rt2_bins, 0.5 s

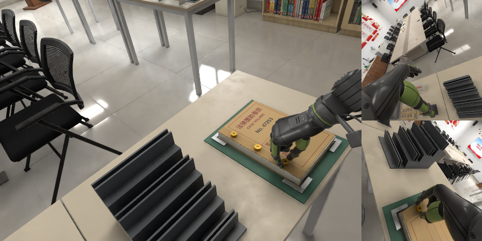R 330 -290 50, 0 1 -100, 93 38 0, 0, tips 3 36 124, 28 57 125, 7 45 69, -10 41 62, -21 40 57. L 515 29 540, 0 0 -100, -100 0 0, 96, tips 15 12 123, 21 -106 124, 4 -106 125, -13 -107 122, -28 -104 102. Camera 270 132 567, 49 -57 -66, -83 -53 -16

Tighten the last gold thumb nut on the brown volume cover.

0 128 128 128 128 128 128 255 136 132 126 124 122 126 128 128 128 128 128 128 128 128 128 128 128 128 128 128 128 0 128 128 128 128 128 128 128 128 128 128 128 128 128 128 128
